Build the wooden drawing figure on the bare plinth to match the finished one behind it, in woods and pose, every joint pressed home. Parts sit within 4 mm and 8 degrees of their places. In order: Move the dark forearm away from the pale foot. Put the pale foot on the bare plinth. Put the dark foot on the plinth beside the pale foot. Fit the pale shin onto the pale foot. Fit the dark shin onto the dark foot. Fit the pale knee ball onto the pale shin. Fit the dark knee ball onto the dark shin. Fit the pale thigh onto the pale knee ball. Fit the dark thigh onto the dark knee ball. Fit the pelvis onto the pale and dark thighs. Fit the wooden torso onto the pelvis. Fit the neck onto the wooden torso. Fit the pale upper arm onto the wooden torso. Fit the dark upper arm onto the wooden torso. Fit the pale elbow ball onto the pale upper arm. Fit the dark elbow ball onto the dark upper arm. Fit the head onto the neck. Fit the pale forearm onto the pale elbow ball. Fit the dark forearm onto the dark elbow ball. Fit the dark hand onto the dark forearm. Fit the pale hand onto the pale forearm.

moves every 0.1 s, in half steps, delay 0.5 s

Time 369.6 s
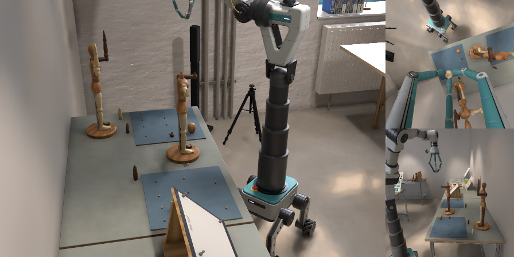C528 R499626754499600500439500421015t500483699i512505699m488505699e511564843

R481542398500508498500e438538406
R457548399500508498500e441544410
R444552403498508498500e451542418
R438560417498508500500e451552430
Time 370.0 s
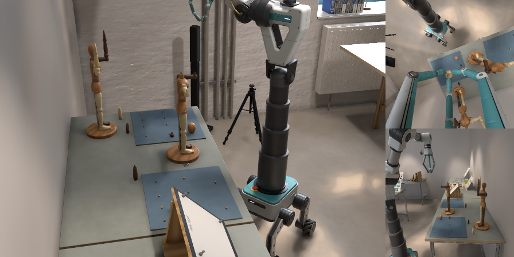C528 R513629745499600501436500423015t500483699i512505699m488505699e510563837

R441564430498508500500e455550442
R455562452e466544462
R471554469e478530480
R489534486498502502500e487518495
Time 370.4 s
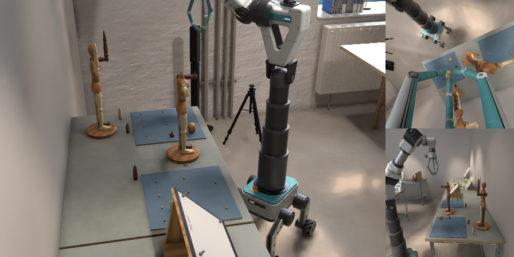C528 R508637728500600501432501427015t500483699i512505699m488505699e501567820

R499516496
hold
R504500501498500500500
R504498501
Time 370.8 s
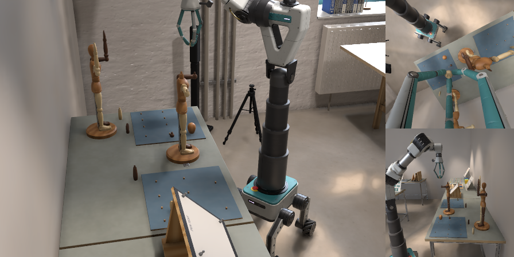C528 R498648717501600501429502429015t500483699i512505699m488505699e494574808

hold
B502500496
B510500484
B521499467
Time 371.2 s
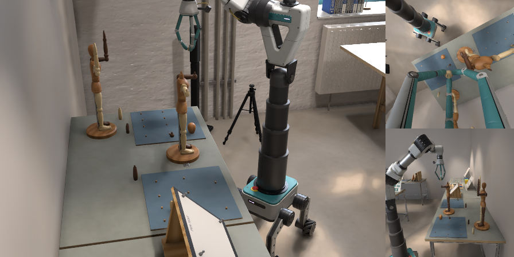C528 R497651716500600501429501430015t500483699i512505699m488505699e492576806

B530498452
B536497442
B540496436
B541496435
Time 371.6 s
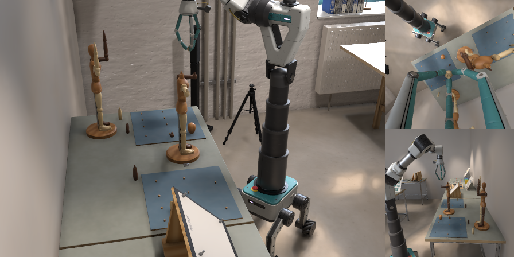C528 R495651717500600500427500431015t500483699i512505699m488505699e492576808

B537497440
B531498450
B523499463
B513500479
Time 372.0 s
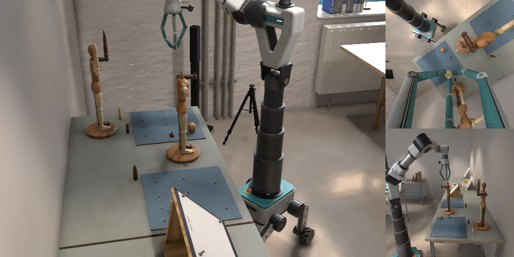C528 R477651725500600500418500442015t500483699i512505699m488505699e488576814

hold
hold
hold
hold
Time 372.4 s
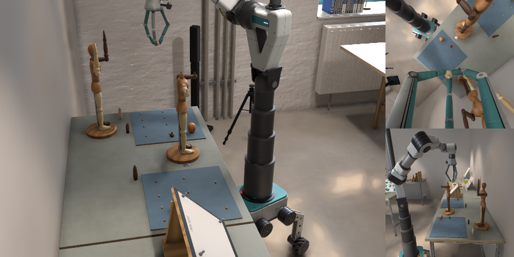C528 R457651739501600500409501458015t500483699i512505699m488505699e484576827

hold
hold
hold
hold
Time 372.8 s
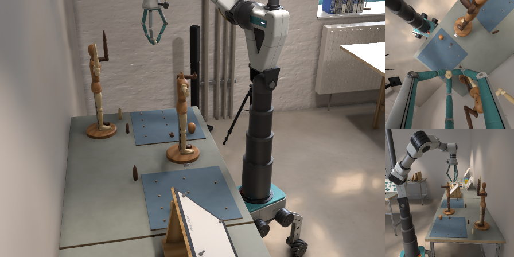C528 R457651740500600500409500459015t500483699i512505699m488505699e484576827

hold
R504484497
R501474494
R492476479500506500500i490489495m507491497
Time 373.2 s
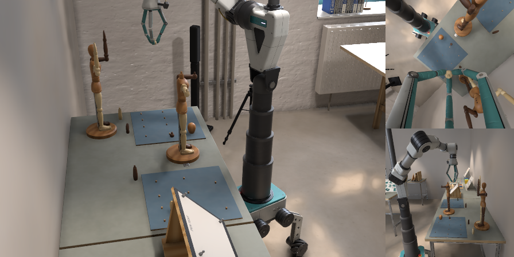C528 R457651740500600500409500459015t500483699i512505699m488505699e484576827

R483490465500510500500e485508466
R477508458502514500500e474522460
R477520460502516502500e472526463
R486518472
hold
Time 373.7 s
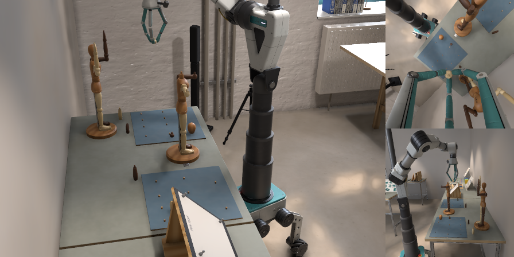C528 R456649740501600500409500459015t500483699i512505699m488505699e484576827

hold
R504498499498500500500
hold
hold
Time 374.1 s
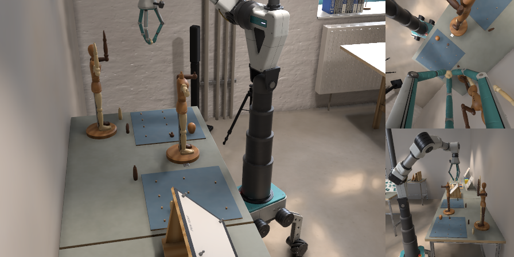C528 R452650733501600501406501467015t500483699i511505699m488505699e480578819

B499499504
R504496499 B494495516
B489490532
B484486547
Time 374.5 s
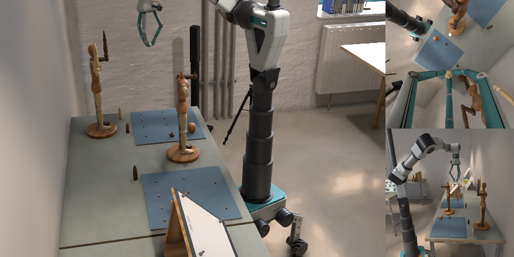C528 R451651732500600501405500468015t500483699i511505699m488505699e480578818

B481482558
B479480565
B479480566
B480482562
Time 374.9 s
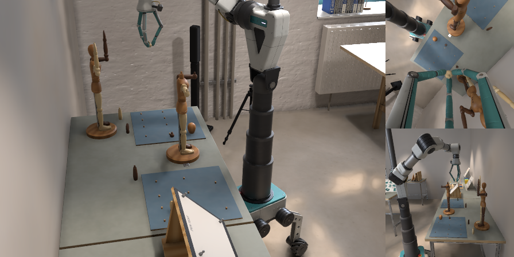C528 R453651729500600500406501465015t500483699i511505699m488505699e478578816

B482485553
B487489540
B492493524
hold
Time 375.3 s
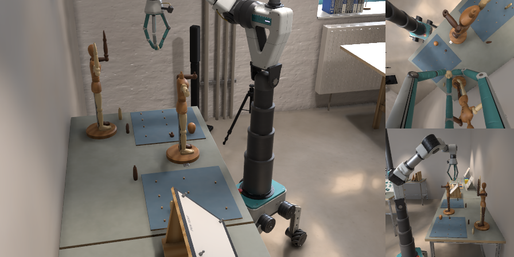C528 R464651717500600500414500449015t500483699i511505699m488505699e473578807

hold
hold
hold
hold
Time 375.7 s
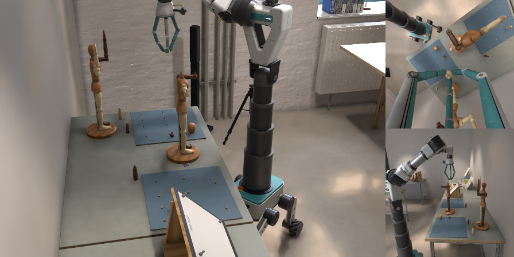C528 R474651709500600500423500437015t500483699i511505699m488505699e471578799

hold
R502484502
R504470497
R505464483500504500500
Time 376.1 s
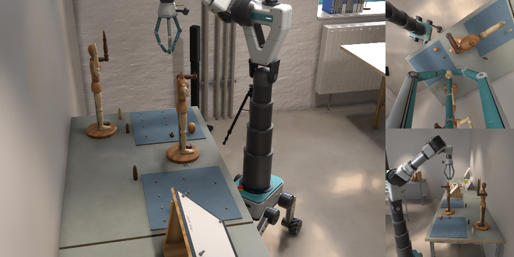C528 R475651708500600500423500436015t500483699i511505699m488505699e471578799

R505472466500510500500
R505490446500516500500e506508448
R505508436500520500500e485546436
R505524444500520500500e472566442
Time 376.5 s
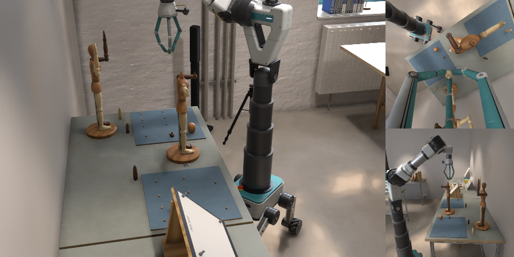C528 R475650708500600500423500436015t500483699i511505699m488505699e471577799

R502532459500516500500e471568457
R502522479500510500500e481544475
R505510493e488524490
R506500499498502502500
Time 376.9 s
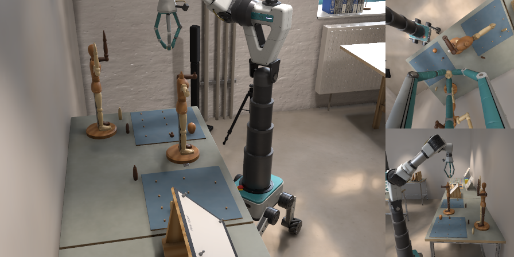C528 R475646703500600500420500440015t500483699i511505699m488505699e473576794

hold
hold
hold
B498504500
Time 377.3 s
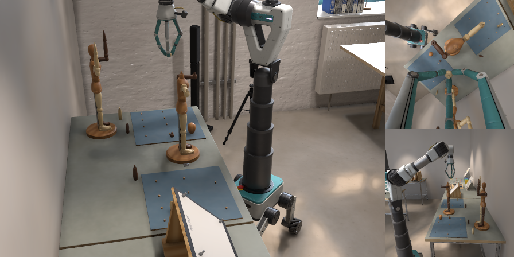C528 R475651695501600501414501448015t500483699i511505699m488505699e469586786

B492515498
R508496498500500500500 B485529496
B481538495
B481539495
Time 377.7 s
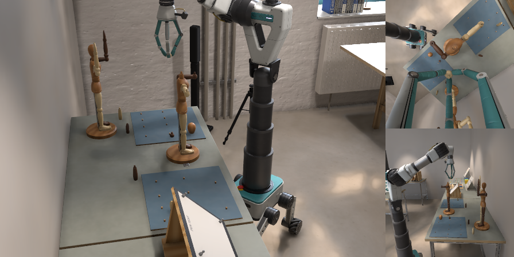C528 R475651695500600500414500449015t500483699i511505699m488505699e469587786

B485531496
B492516498
hold
hold
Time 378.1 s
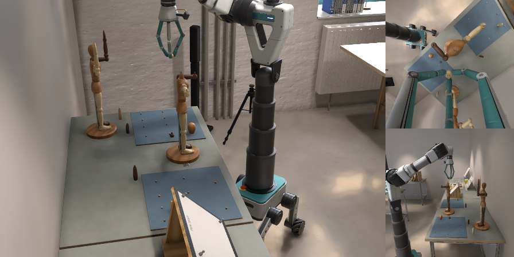C528 R482652695501600500414501450015t500483699i511505699m488505699e481586783

hold
hold
hold
R517496492
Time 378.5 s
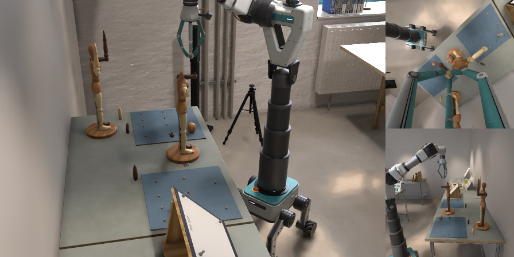C528 R499650689499600501413500450015t500484699i512505699m487505699e490587783

hold
Rm509492496
hold
hold
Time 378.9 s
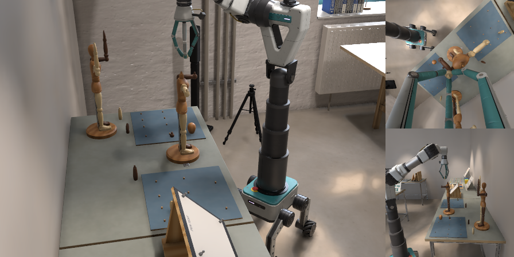C528 R492651694501600500413501451016t500484699i512505699m487505699e489587785

R501484504 B500500500
R503472505e496506501
R506474517
R504490532500502500500
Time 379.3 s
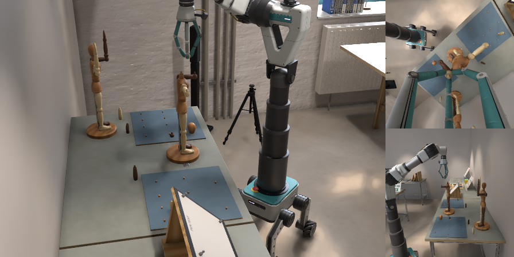C528 R495651692500600500413500450016t500484699i512505699m487505699e490587783

R501510543e488500541
R501520543500504500500e493492544
R502518528e498490529
hold
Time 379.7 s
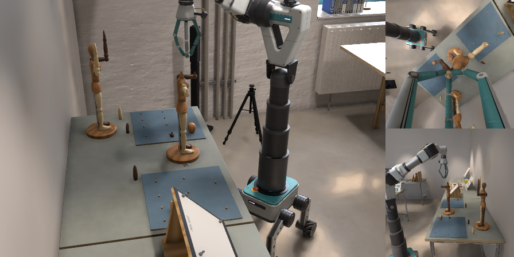C528 R494649692500600500413500450016t500484699i512505699m487505699e490586783

Ri490488495m510492496
hold
R504498501
hold
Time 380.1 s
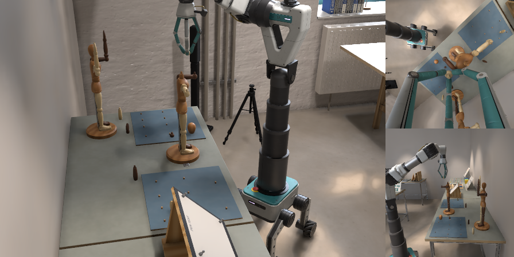C528 R494650699500600500412500452016t500484699i512505699m487505699e488586791

B502496500
B507485501
B514471502
B519462502
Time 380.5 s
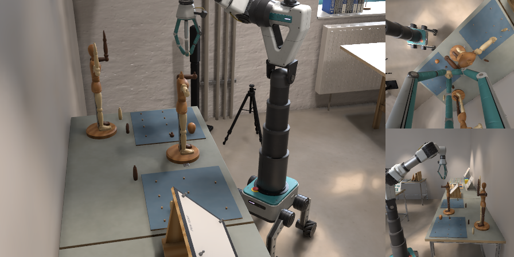C528 R494651700500600500412500452016t500484699i512505699m487505699e489585791

B519461502
B515468502
B509483501
hold
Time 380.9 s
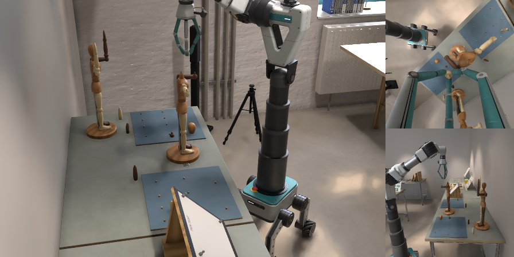C528 R492651700499600501412500452016t500484699i512505699m487505699e482585793

hold
hold
Rm511493496
hold
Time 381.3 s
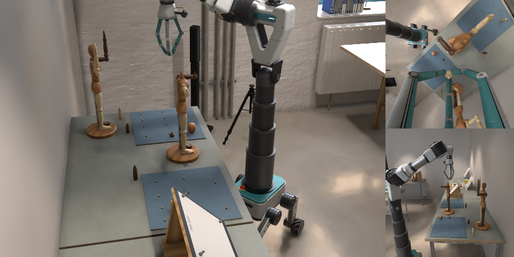C528 R473652705501600500412501452016t500484699i512505699m487505699e468586796

hold
hold
hold
Ri488489494m509491496
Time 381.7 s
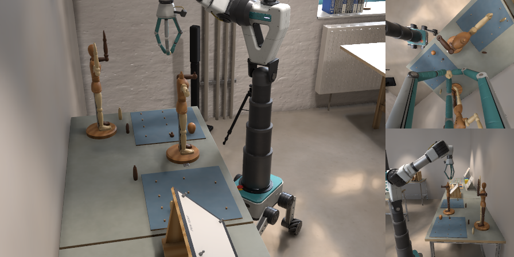C528 R476651703500600500413500451016t500484699i512505699m487505699e469584793

hold
hold
hold
R504482499
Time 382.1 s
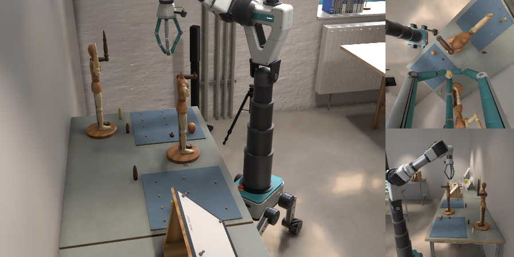C528 R474651704500600500413500451015t500484699i513505699m488506699e467585795

R503470493
R503472475500502500500
R505488456500504500500e509504455
R503508446e495538444
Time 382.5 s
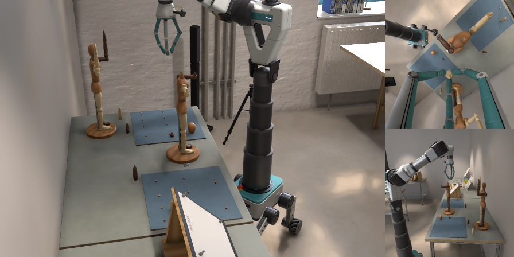C528 R474651704500600500413500451015t500484699i512505699m488506699e468585795

R504522448500504502500e476578444
R501520467e476572460
R501512485
Ri487490494
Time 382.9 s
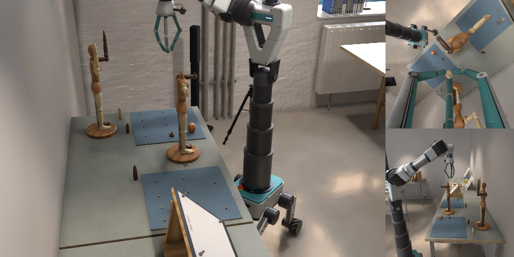C528 R474648702500600500412500452015t500484699i512505699m488506699e469584793

hold
hold
hold
B499504500
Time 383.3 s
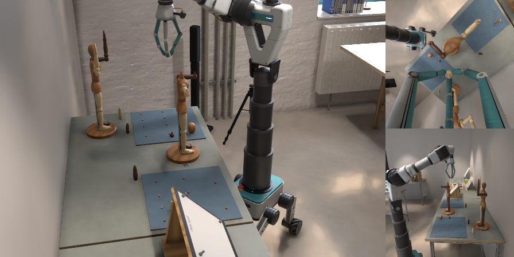C528 R474651694500600501411500454015t500484699i512505699m488506699e467592784

B496516500
B493532499
B491543499
B491546499
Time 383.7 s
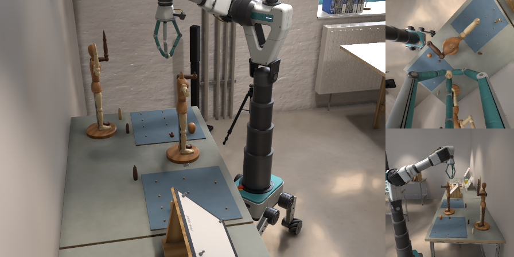C528 R474651693500600500411500454015t500484699i512505699m488505699e466594783

B492540499
B494526499
hold
hold
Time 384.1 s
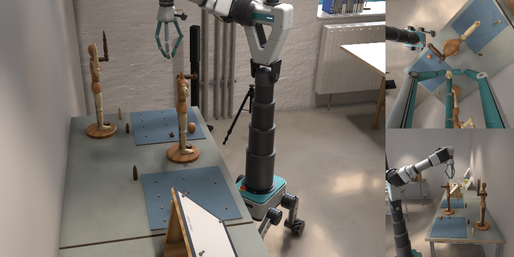C528 R477652692501600500411501454015t500484699i512506699m488505699e473594780

hold
hold
R506496501500500498500
hold
